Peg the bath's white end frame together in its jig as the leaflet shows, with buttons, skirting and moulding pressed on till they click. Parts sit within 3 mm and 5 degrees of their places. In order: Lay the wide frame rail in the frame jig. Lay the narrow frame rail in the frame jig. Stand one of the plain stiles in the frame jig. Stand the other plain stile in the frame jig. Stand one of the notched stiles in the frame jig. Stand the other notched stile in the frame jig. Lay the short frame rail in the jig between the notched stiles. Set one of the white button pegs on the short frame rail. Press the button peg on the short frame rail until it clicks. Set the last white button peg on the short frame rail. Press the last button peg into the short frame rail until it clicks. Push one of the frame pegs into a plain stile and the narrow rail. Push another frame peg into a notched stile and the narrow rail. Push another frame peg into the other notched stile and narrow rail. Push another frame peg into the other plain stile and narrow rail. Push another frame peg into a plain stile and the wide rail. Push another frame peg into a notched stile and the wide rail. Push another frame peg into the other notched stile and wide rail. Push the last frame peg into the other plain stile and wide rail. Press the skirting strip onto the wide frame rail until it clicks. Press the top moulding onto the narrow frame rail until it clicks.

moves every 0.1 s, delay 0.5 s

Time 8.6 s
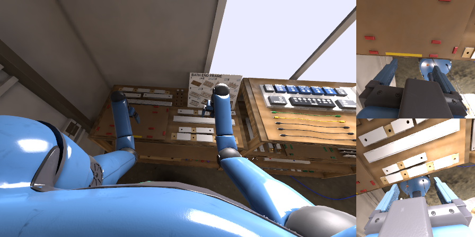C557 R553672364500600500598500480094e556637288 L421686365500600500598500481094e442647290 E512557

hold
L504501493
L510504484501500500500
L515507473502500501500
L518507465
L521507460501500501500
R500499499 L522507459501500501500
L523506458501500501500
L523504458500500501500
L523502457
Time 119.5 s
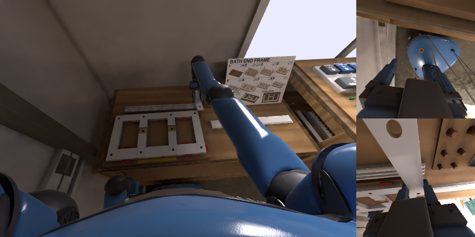C556 R530656390504591459599501512039e540589336 L444693265500600500600500509094e455634185 E496556

R466500494497519501500
R465500494497519500500
R464501494496518500500
R463501495497518501500
R462500494498518500500
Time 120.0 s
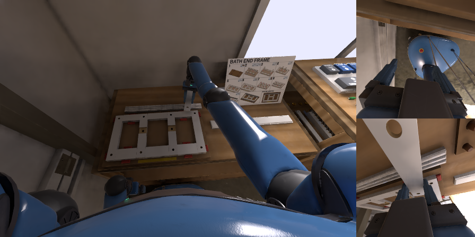C556 R512656387486589457596503473039e537593335 L444693265500600500600500509094e455634185 E496556

R461501493499519500500
R461500491500519501500
R464500486500518501500
R467500479499518500500
R469500473499519500500
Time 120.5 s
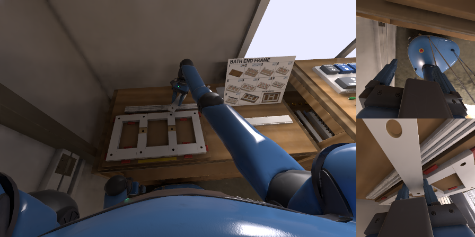C556 R494657383473587459583500445039e532598331 L444693265500600500600500509094e455634185 E496556

R473500468500519501500
R476499463500518501500
R480498459500518500500
R483498457500518500500
R486498457499518500500
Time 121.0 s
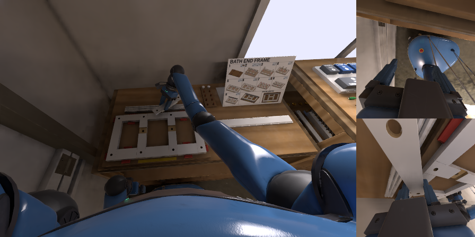C556 R474657374460587471558500419039e527618318 L444693265500600500600500509094e455634185 E496556

R489499460499516500500
R492503468499514500500
R495506478500512500500
R498504488500507501500
hold
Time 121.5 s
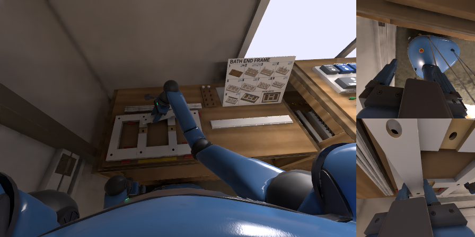C556 R464656352452587487527501404039e529637296 L444693265500600500600500509094e455635186 E496556

hold
hold
hold
hold
R497504501507500502500
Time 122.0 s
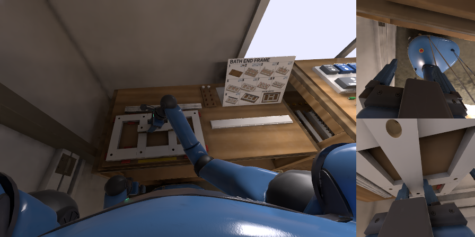C556 R461658341450586496509500400039e531644285 L444693265500600500600500509094e455635186 E496556

R495509503513500505500
R496509502510500504500
R499507500
R501505500501500500500
hold
R504502501
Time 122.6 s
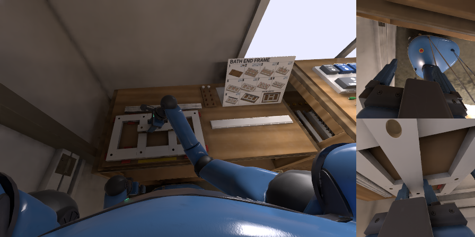C556 R461660341448585501510507401039e533646281 L444693265500600500600500509094e455634185 E496556

R506502501
R505504501500500497500
R502506500500500494500
R501504497
R501501495499500499500
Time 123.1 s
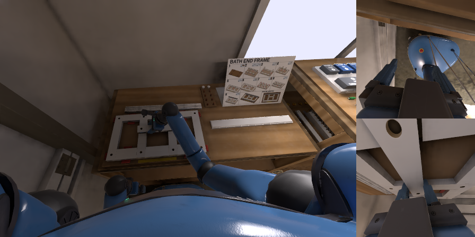C556 R460662342445583507509514401039e535647279 L444693265500600500600500509094e455635186 E496556

R501501496495500499500
R501502498490500499500
R500504499490500499500
R500505500493500499500
R499503501
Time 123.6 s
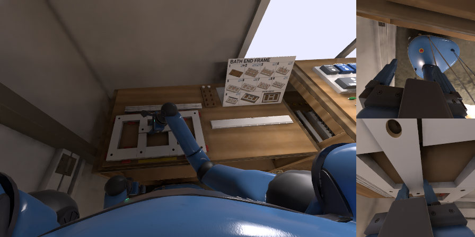C556 R461664341449586507510514401039e534647278 L445693265500600500600500509094e455634185 E496556

R500503502
R500502501500500499500
hold
hold
R500502501500500499515
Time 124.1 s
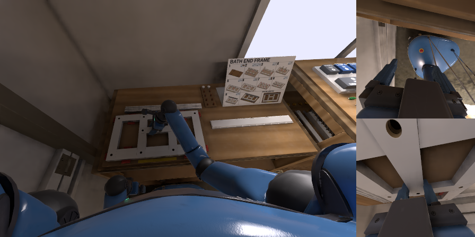C556 R461666341450587495510500400039e532645283 L444693265500600500600500509094e455634185 E496556

R500502501500500499513
hold
hold
hold
hold
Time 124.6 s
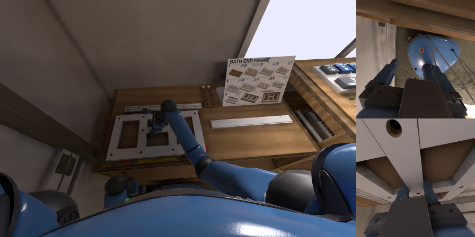C556 R461666341450586495510500400039e532645283 L444693265500600500600500509094e455634186 E496556

hold
hold
hold
R500488501
R502477505500499499500
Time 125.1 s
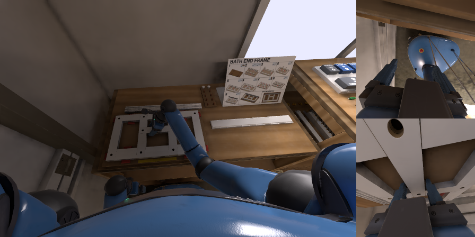C556 R461666341451587495510500400052e532645283 L444693265500600500600500509094e455634185 E496556

R508479519502496495500
R515487535504493492482
R519495544504492491500
R522500546504491491500
R524502544505490490500
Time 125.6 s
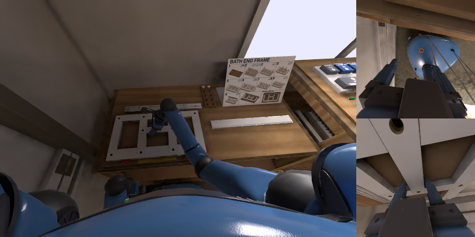C556 R461661342451587495510500401052e531644285 L444693265500600500600500509094e455634185 E496556

R527501542505490490500
R531499541504490490500
R534499540504490489500
R538500538505489489500
R541500535505488489500
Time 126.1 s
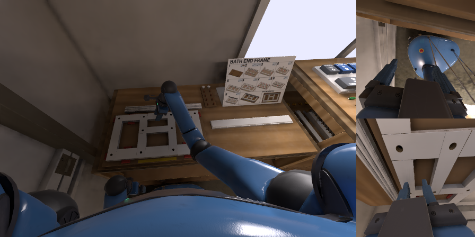C556 R473659367469595496529505404034e527632302 L444693265500600500600500509094e455634185 E496556

R542499533505488489500
R543498532505488489500
R543498531506488489500
R543498532507488489500
R542499532507488490500
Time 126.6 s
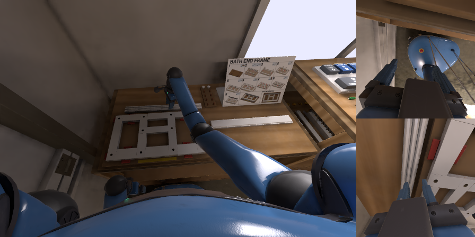C556 R491659386487599498547504412034e528620316 L444693265500600500600500509094e455634185 E496556

R542499532507487491500
R542499531508487492500
R542499532509488492500
R542499533509488492500
R541499535509487493500
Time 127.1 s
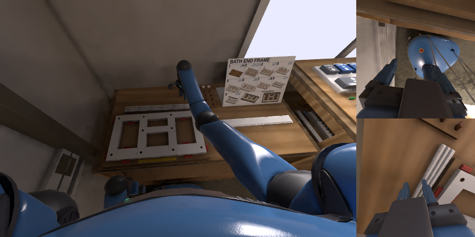C556 R515658404506599508567502426034e533612324 L444693265500600500600500509094e455634185 E496556

R541500534510487493500
R541499533511487494500
R536501530510487495500
R531502526510488495500
R524505521510489496500
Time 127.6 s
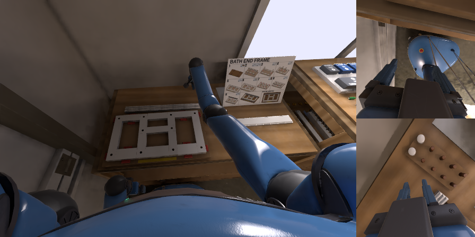C556 R538658422517595526583500444034e541607329 L444693265500600500600500509094e455634185 E496556

R516508515508491497500
R508505508505495499500
hold
hold
hold
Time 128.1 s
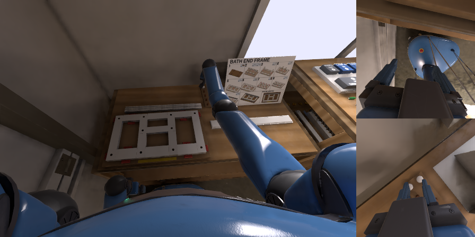C556 R557659438517587546594499466034e550605331 L444693265500600500600500509094e455634185 E496556

hold
R501506500500499500500
R501511499
R501512499
R500510499501500500466
R500507499
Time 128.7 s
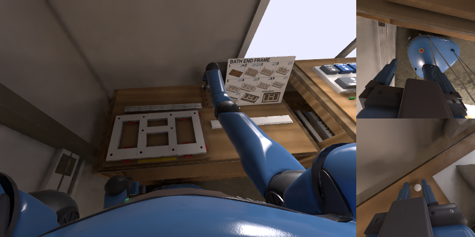C556 R559660440516585550595500470034e552606330 L444693265500600500600500509094e455634185 E496556

R500504499500500500500
R500500500
hold
hold
hold
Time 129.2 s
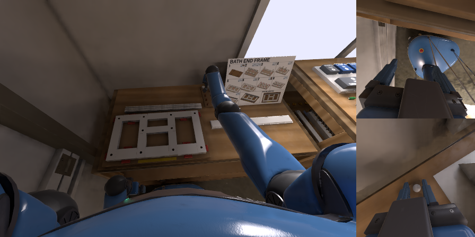C556 R559666439516585551596500471034e552607330 L444693265500600500600500509094e455634185 E496556

hold
hold
R499487499
R497475496500499500500
R489473487500495500500
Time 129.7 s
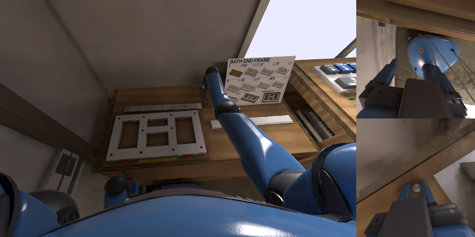C556 R559666439516585551596500471021e552607330 L444693265500600500600500509094e455634185 E496556

R482479476500492500500
R476485468500489500500
R470491462500487500500
R468496459499486500500
R468499459499485500500
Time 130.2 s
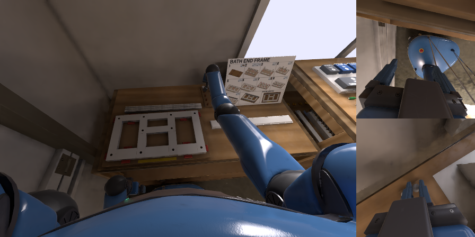C556 R558659438515585551596500472020e552612327 L444693265500600500600500509094e455634185 E496556

R469500460499485500500
R469500460500486500500
R469500459500486500500
R469500459499485500500
R469499458499485500500
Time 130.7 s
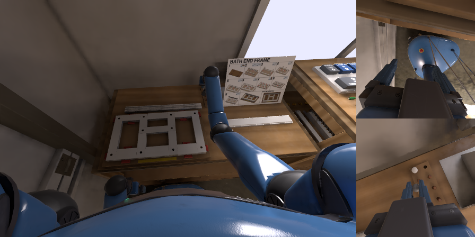C556 R543653419503584553600500495020e549631310 L444693265500600500600500509094e455635185 E496556

R469499458500485500500
R469499458500485500500
R468498457499485500500
R467498457499485500500
R466499457500485500500
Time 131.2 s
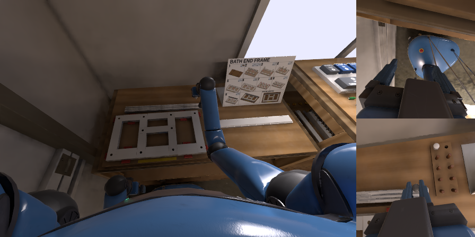C556 R527653396489584552598499522020e546642295 L444693265500600500600500509094e455635186 E496556

R467499456500485501500
R468500455499485501500
R470501458499485500500
R472502463499486500500
R477505471499487500500
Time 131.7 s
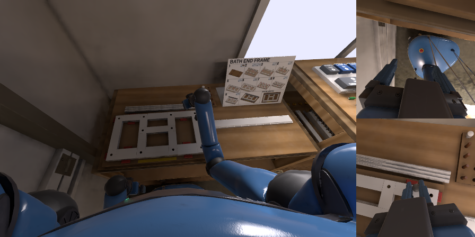C556 R510651372475584547588499548020e544648281 L444693265500600500600500509094e455635185 E496556

R483508478500488500500
R491507487500492500500
R497503495500496500500
hold
R500500500
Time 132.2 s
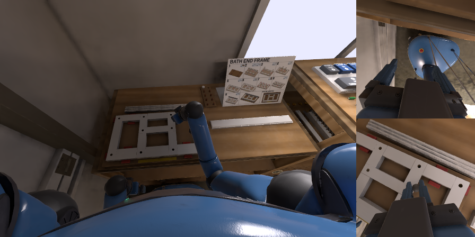C556 R494652350463585539572499570020e544651271 L444693265500600500600500509094e455635186 E496556

hold
R499502501
R499507501
R499509501
R500508501
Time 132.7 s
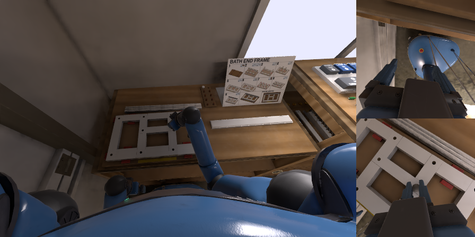C556 R491654345460585535564499577020e545652268 L444693265500600500600500509094e455634185 E496556

R500505501
R500505500
hold
R499503500
hold
hold
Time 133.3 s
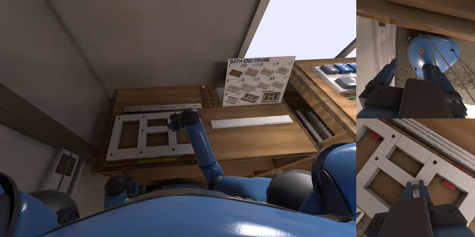C556 R490658346460585535564499577020e546652267 L444693265500600500600500509094e455634185 E496556

hold
R500502501
R500504501
R500505501
R500506501500500500515
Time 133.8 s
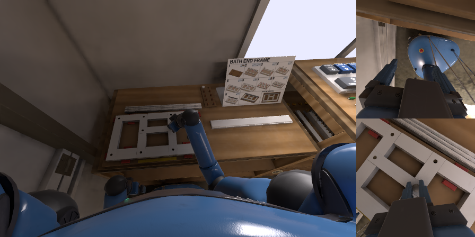C556 R490659345460585535564499577020e546652266 L444693265500600500600500509094e455634186 E496556

R500504501500500500508
hold
hold
R500499500
R500493499
R499488499
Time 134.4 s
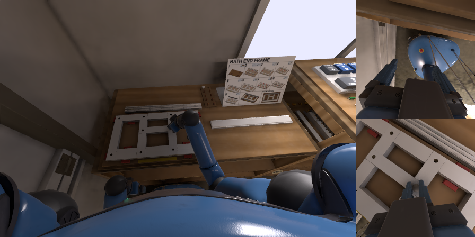C556 R490660346460585534564499577028e546652266 L444693265500600500600500509094e455634186 E496556

R493491494
R487497490
R490503492
R496506497
R500507500
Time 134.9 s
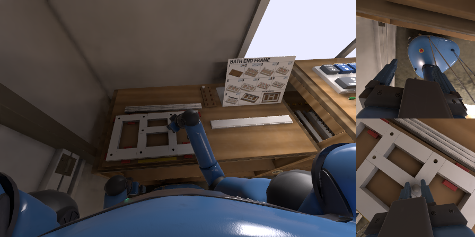C556 R490658345460585535564499577028e546652267 L444693265500600500600500509094e455635186 E496556

R500510500
R500513500
R500514500
R499511500
hold
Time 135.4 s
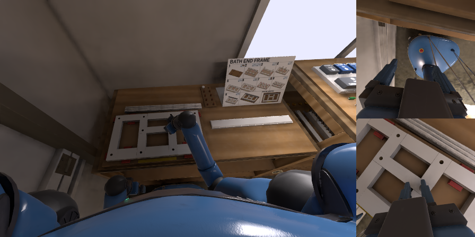C556 R486658343460584536564498577028e545652266 L444693265500600500600500509094e455635186 E496556

hold
R500499501497501500500
R503488506497501500506
R511480520499504501500
R521482532500507501500
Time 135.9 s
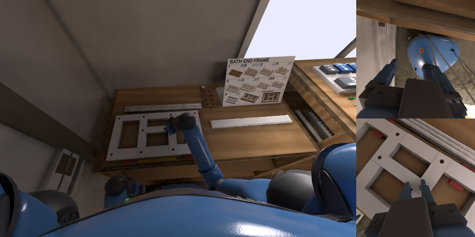C556 R486660343460584537564497577028e546653265 L444693265500600500600500509094e454635186 E496556

R526489539500509500500
R528495542499509500500
R528498543500509500500
R528500544500510500500
R528501544500510500500
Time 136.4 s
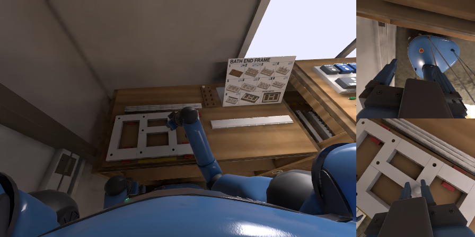C556 R491653351461584537569499573034e544651271 L444693265500600500600500509094e455634185 E496556

R529501543501510499500
R529502543501510499500
R528502543500510500500
R527502541500510500500
R527503540501510500500
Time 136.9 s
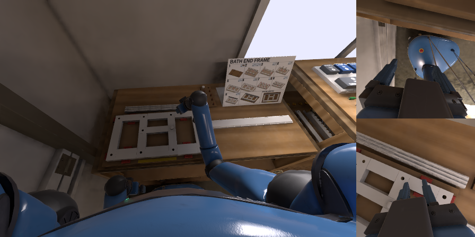C556 R506652375468585542580500559034e544646285 L444693265500600500600500509094e455634185 E496556

R527503541501509500500
R527502541501509500500
R528503542501510500500
R528504542500510499500
R527503542500510499500
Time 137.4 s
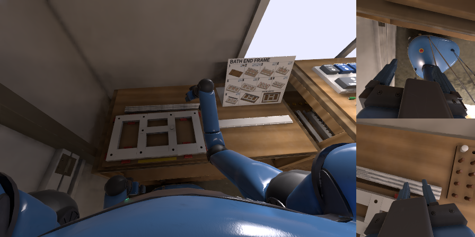C556 R522654398477585547590500543034e547639299 L444693265500600500600500509094e455634185 E496556

R527503541501510500500
R525505538501510500500
R522507534501509500500
R516509526501508500500
R511509518500508500500
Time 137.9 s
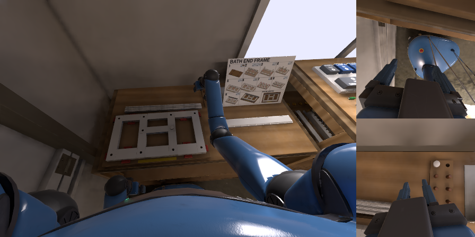C556 R537656421486585551596500527034e550627315 L444693265500600500600500509094e455634185 E496556

R505505510
R501501503
hold
hold
hold
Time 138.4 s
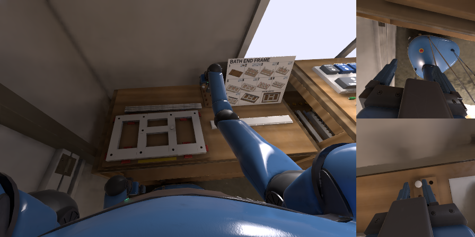C556 R548660438494585552599501510034e553612327 L444693265500600500600500509094e455634185 E496556

hold
R499500500
R499500500
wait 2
R500506499
R499512499501501500500
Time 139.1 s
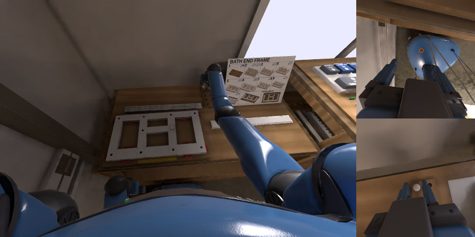C556 R548661439495585553600500509034e553611328 L444693265500600500600500509094e455634185 E496556

R499513499
R499510500500500500466
R500506500
R500502500
hold
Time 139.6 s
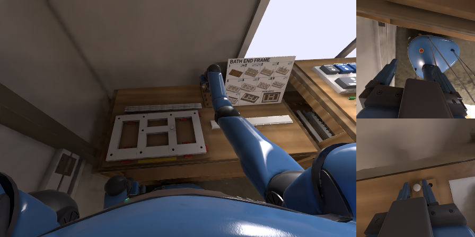C556 R548663438495585553600500509034e553611327 L444693265500600500600500509094e455634185 E496556

hold
hold
hold
hold
R500501500
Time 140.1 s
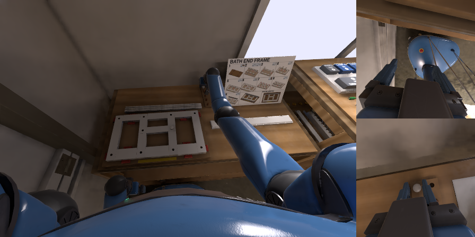C556 R547667438495585553600500509034e553611327 L444693265500600500600500509094e455634185 E496556

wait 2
R499489499
R496477497500499500500
R484473486500497500500
R473477474500494500500
R465485467500493500500
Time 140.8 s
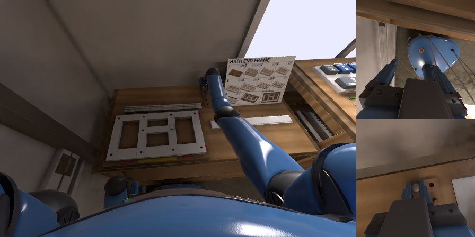C556 R548666439495585553600500509020e553611328 L444693265500600500600500509094e455634186 E496556

R462492466500492500500
R462497466500492500500
R463498467499492500500
R463499466499492500500
R463500464500492500500
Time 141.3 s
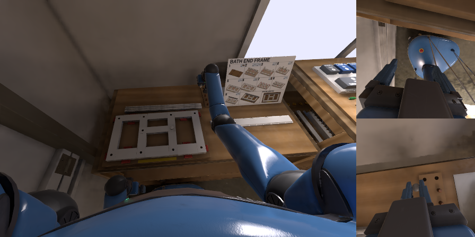C556 R537655428492584553599500516020e549622319 L444693265500600500600500509094e455635186 E496556

R462500463500491500500
R461500464499491500500
R462499465499492500500
R462499464500492500500
R461500464500492500500
